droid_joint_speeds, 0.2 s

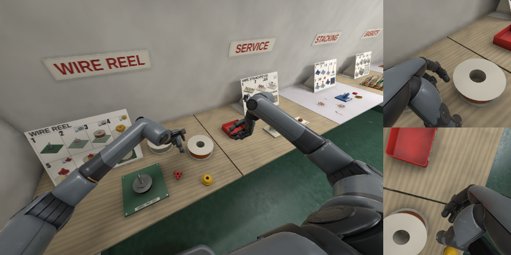R joints 15 66 -7 104 81 -96 126, 533 -366 177, 17 75 -64, -15 -62 -77, 27, tips 17 25 124, 25 68 125, 6 68 125, -13 40 67. L joints 49 27 -46 88 -136 64 -125, 559 -101 142, -15 -38 -91, -98 15 10, 44, tips 17 -5 120, 27 -87 121, 6 -44 75, -13 -40 66. Torso joints 744. Base. Camera 130 -24 656, 71 -21 -67, -28 -96 0

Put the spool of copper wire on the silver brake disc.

[0.23, -0.14, -0.26, -0.20, -0.12, 0.06, -0.24, 0.73, 0.000, 0.000, 0.000, 0.000, 0.000, 0.000, 0.000, 0.000, 0.000, 0.000, 0.000, 0.000, 0.04, -0.25, 0.12, -0.26, -0.14, 0.39, 0.75, 0.54, 0.000, 0.000, 0.000, 0.000, 0.000, 0.000, 0.000, 0.000, 0.000, 0.000, 0.000, 0.000, -0.001, 0.000, 0.000, 0.00]
